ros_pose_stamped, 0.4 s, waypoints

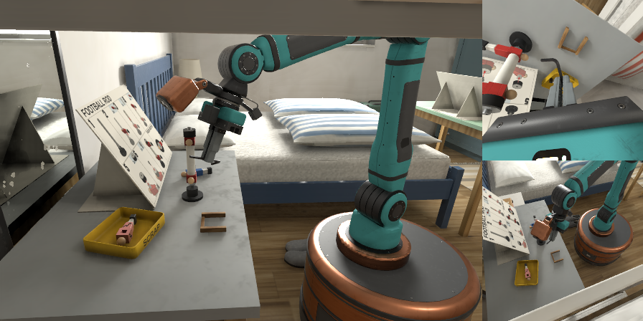R 605 372 160, 29 28 -92, -74 67 -3, 4. Camera 451 1026 414, 11 -92 -37, -99 -12 2
pose: {position: {x: 0.6045, y: 0.3716, z: 0.1599}, orientation: {x: -0.399, y: 0.894, z: 0.069, w: 0.194}}
gripper: {position: 0.0043}

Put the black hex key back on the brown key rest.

pose: {position: {x: 0.5805, y: 0.3985, z: 0.1065}, orientation: {x: -0.608, y: 0.766, z: -0.058, w: 0.203}}
gripper: {position: 0.0000}
